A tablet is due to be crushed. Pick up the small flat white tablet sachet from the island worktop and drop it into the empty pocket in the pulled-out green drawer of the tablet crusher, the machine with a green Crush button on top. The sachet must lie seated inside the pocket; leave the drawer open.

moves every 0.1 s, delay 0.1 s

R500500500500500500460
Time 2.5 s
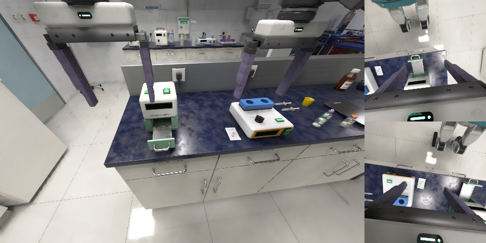C541 R560544333499600500401499488128e611511286 L468541314500600500401500488128e410506279

R499506502501500500460 L497498503
R498516505503501500460e506500495 L491494507e498494496
R498526507506501500500e510503492 L485491512e498490494
R497533509508501500460e512511493 L481488515e498488492
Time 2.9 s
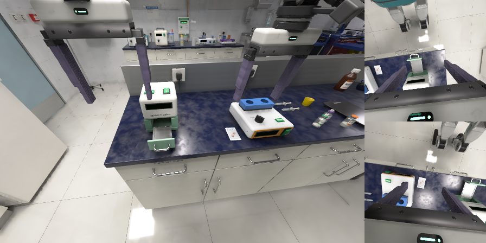C541 R560549334500600503401500489105e612512285 L465539317500600500401500488128e410505278

R497540512509502500466 L479486517e500486492
R497543514510502501500 L477485520e503485493
R497543513510501501500 L477486520e505485493
R498543513510501500500 L478486518e507486494
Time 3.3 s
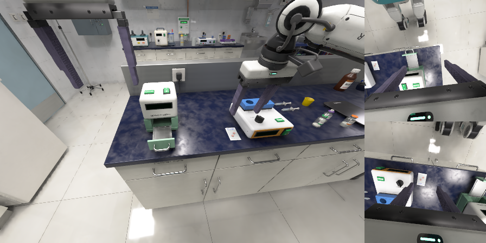C541 R559567340500598517400501491067e618518283 L455533325500600499401500488128e410499275

R499540512510502500500 L481488516e508488496
R502536511509502500500e508520496 L484490513e508490497
R505530510507501500500e507517496 L490493508e505493498
R506523508505501500500 L496497503
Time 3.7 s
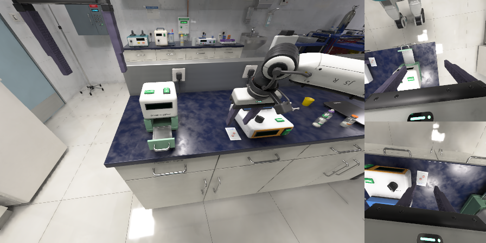C541 R559584345501595531400503494060e621526282 L448528331500600499401500488128e414494273

R505515505504501500500 L499500501
R503509503503500500500
R502504502
R501502500
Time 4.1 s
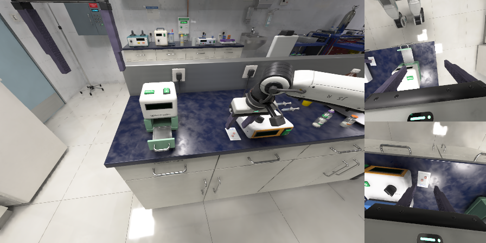C541 R561590347502593536400504495060e623530280 L447528332500600500401500488128e414493273

hold
hold
R500502501
R502510504
R505519506
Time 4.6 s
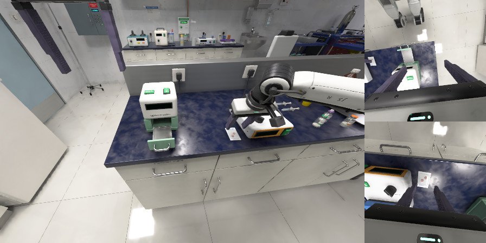C541 R561591347502593536400504495060e623530280 L447528332500600500401500488128e414493273

R505522506
R503520504
R501515503
R501511501
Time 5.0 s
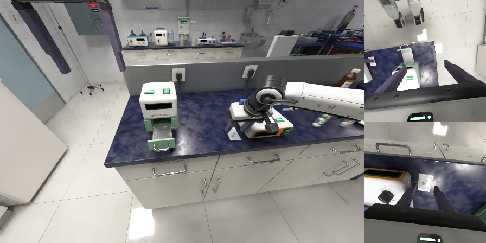C541 R563599349502593535400504495060e623533280 L447528332500600500401500488128e414493273

R500507501
R500505500
hold
hold
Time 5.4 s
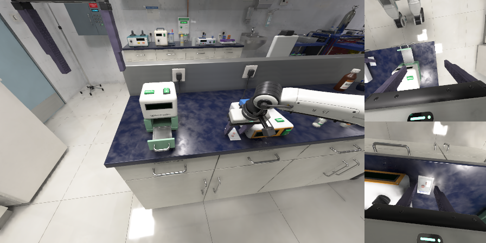C541 R563603350502593536400504495060e623534281 L447528332500600500401500488128e414493273

hold
R500500500501500500475
hold
R500500500
hold
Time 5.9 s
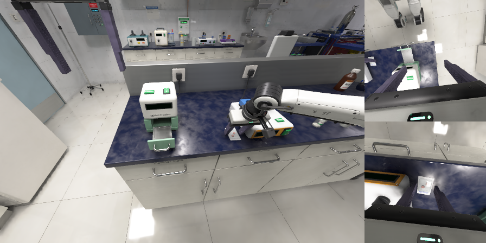C541 R563603349502593536400504495060e623535280 L447528332500600500401500488128e414494273

hold
hold
hold
hold
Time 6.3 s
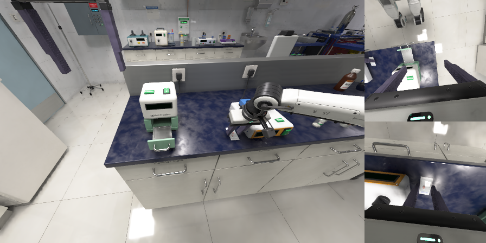C541 R563603350502593537400504495038e623534280 L447528332500600500401500488128e414493273

R495492499
R490484497499500500497
R483481494
R479482493
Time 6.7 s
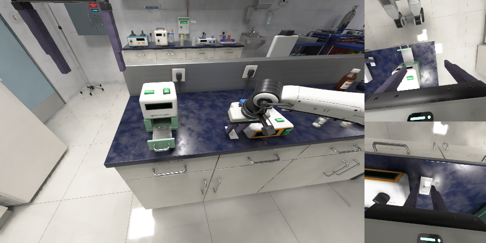C541 R561600349502593536400504495037e622533281 L447528332500600500401500488128e414494273

R481487495500499501500
R486492496
R493496498
hold
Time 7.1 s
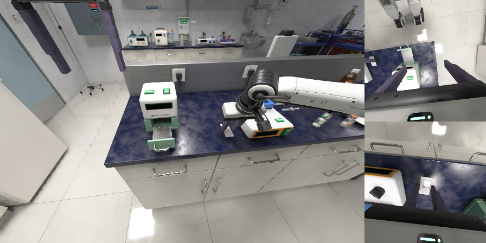C541 R553594346500593536400503494037e619531285 L447528332500600500401500488128e414494273

hold
hold
R488495497
R474490494e483489514
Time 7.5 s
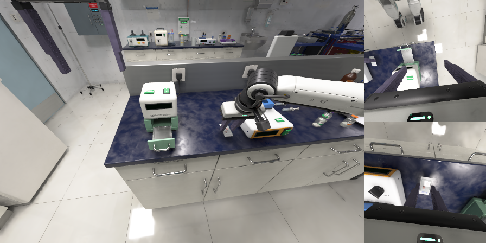C541 R552593346500593536400503494037e619531285 L447528332500600500401500488128e414493273

R463486492
R457483491500499500500
R455481490499499501500
R455480489499499501500
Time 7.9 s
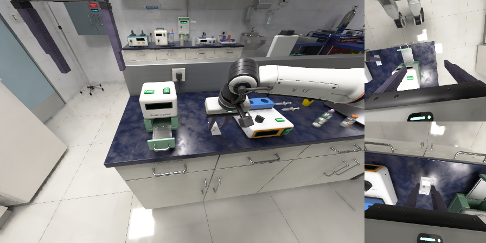C541 R535586343500593536400503493037e609526293 L447528332500600500401500488128e414493273

R455481488500499501500
R455482488500499501500
R455482489500499501500
R454485489500499501500
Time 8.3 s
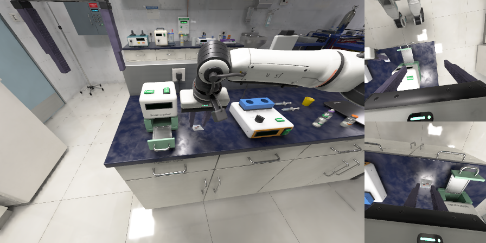C541 R515577338499594535400501492037e593520301 L447528332500600500401500488128e414493273

R452490491500499501500
R451495494500499501500
R455501499
R462507502501499501500
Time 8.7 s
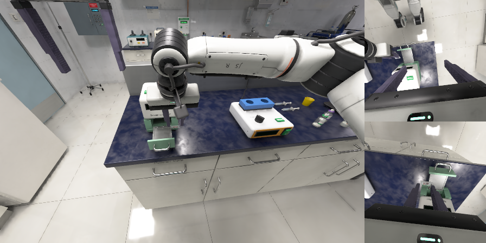C541 R493574334498594535400501491037e573517305 L447528332500600500401500488128e414493273

R471512504
R480513506500499501500
R489511505500499501500
R495507503
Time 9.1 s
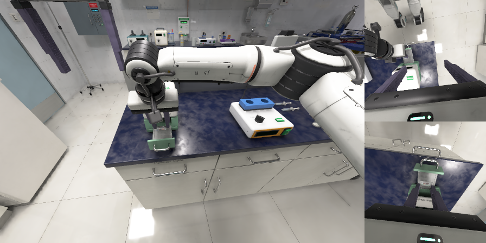C541 R482579336497594535400501490037e560519306 L447528332500600500401500488128e414493273

R498503501
hold
hold
hold
R500500504
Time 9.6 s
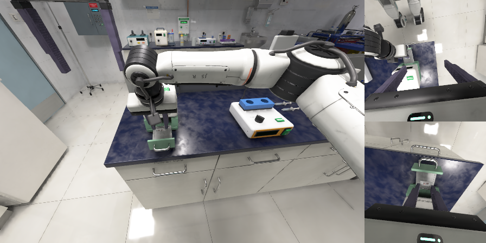C541 R481580337496593535401500490037e559520307 L447528332500600500401500488128e414493273

R499500508500499500500
R499501511
R499501513501499501500
R499500511
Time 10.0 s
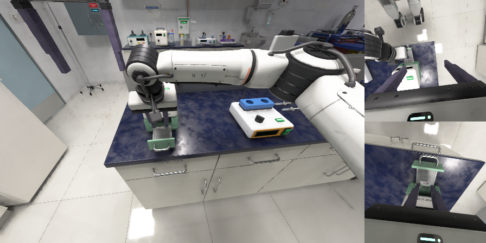C541 R481580340496594535401500489037e559520307 L447528332500600500401500488128e414493273

R500500507
R500500504
hold
R500500501
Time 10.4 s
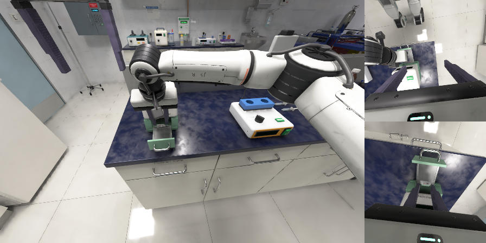C541 R481580343495593536401499488037e559521307 L447528332500600500401500488128e414493273

hold
hold
hold
R500504500499499499500
R501509501
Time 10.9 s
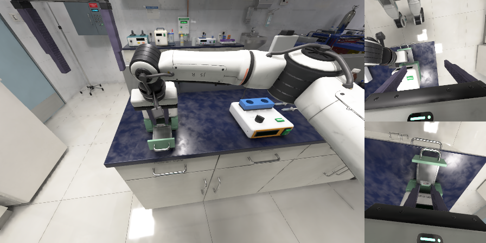C541 R481580344495593536401499488037e559521307 L447528332500600500401500488128e414493273

R501510498
R501509495
R501509493
R501510493
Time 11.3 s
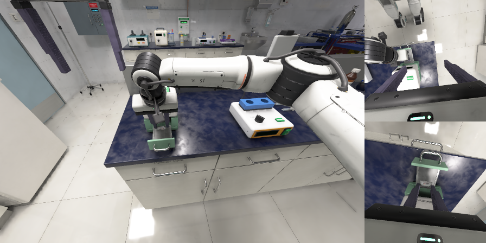C541 R481585342495593535401500488037e559523307 L447528332500600500401500488128e414493273

R501513493
R501514495
R501512497
R500510499
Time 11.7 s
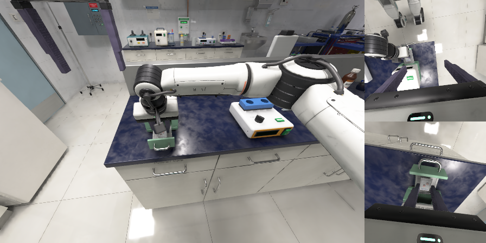C541 R481590340495593535401500487037e560525308 L447528332500600500401500488128e414493273

R500507499
R500504499
hold
hold
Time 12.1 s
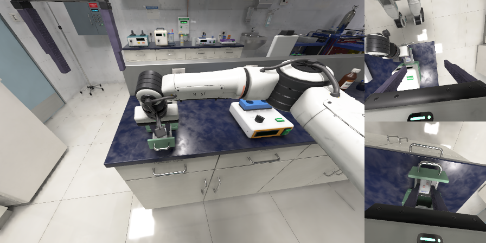C541 R482592339495593535401500488037e560526308 L447528332500600500401500488128e414493273

hold
R500501502
R500502503500500500535
R500502502
R500501501
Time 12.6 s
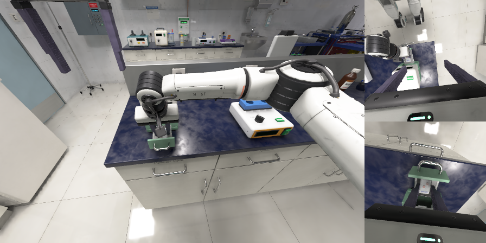C541 R482593340495593535401500488037e560527308 L447528332500600500401500488128e414493273

hold
hold
hold
R500498499
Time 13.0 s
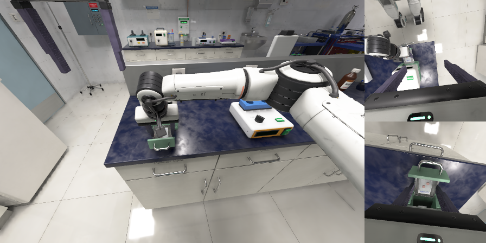C541 R482593340495593535401500487072e560527308 L447528332500600500401500488128e414493273

R500487495
R501474490
R502461486
R503455484
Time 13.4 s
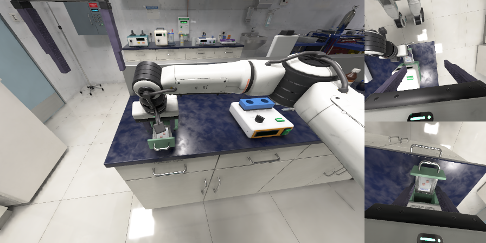C541 R482585337495593535401500487072e561524307 L447528332500600500401500488128e414493273

R502460485
R501471488
R500485494e499489497
R500496498e499494498
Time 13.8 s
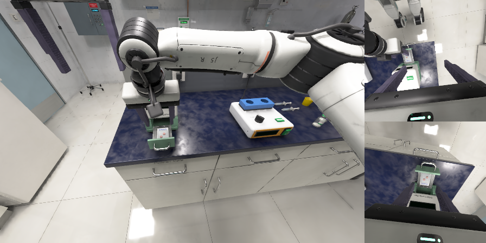C541 R483569331495593536401500487072e562515305 L447528332500600500401500488128e414493273

hold
hold
hold
hold
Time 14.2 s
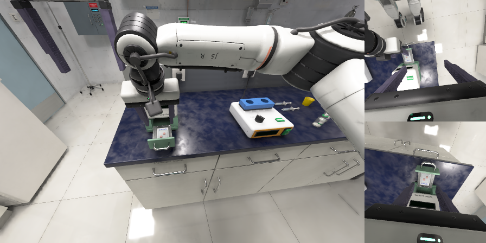C541 R483569331495593535401500488072e561513305 L447527332500600500401500488128e414493273

hold
hold
hold
hold
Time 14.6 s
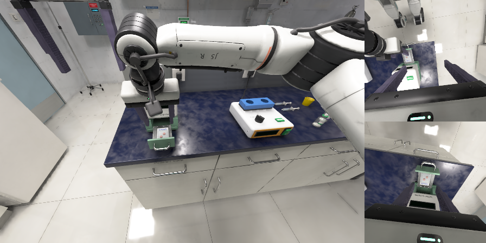C541 R483569331495593535401500488072e561513305 L447527332500600500401500488128e414493273

hold
hold
hold
hold
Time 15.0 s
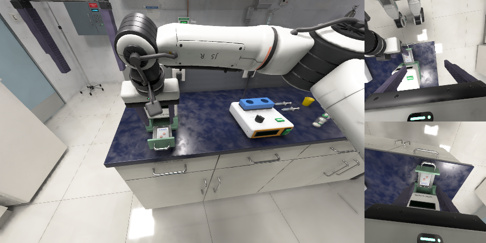C541 R483569331495593535401500488072e561513305 L447527332500600500401500488128e414493273

done
